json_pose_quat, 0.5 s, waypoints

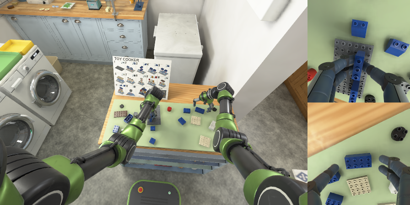R 665 -284 61, 0 0 -100, -32 -95 0, 82, tips 0 -50 145, 12 49 146, -12 49 147. L 557 70 52, -5 -16 -99, -19 97 -15, 0, tips 0 9 143, 12 -8 145, -12 -8 145. Base. Camera 107 5 902, 56 5 -83, 9 -100 0
{"right": {"position": [0.665, -0.284, 0.061], "rotation": [0.000, 0.987, -0.161, 0.001], "gripper": 0.082, "thumb": [0.000, -0.050, 0.145], "index": [0.012, 0.049, 0.146], "middle": [-0.012, 0.049, 0.147]}, "left": {"position": [0.557, 0.070, 0.052], "rotation": [0.034, 0.092, -0.992, 0.077], "gripper": 0.000, "thumb": [0.000, 0.009, 0.143], "index": [0.012, -0.008, 0.145], "middle": [-0.012, -0.008, 0.145]}, "base": [0.000, 0.000, 0.000]}

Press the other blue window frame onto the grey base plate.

{"left": {"position": [0.557, 0.071, 0.048], "rotation": [0.027, 0.091, -0.993, 0.076], "thumb": [0.000, 0.004, 0.141], "index": [0.012, -0.004, 0.144], "middle": [-0.012, -0.003, 0.143]}}
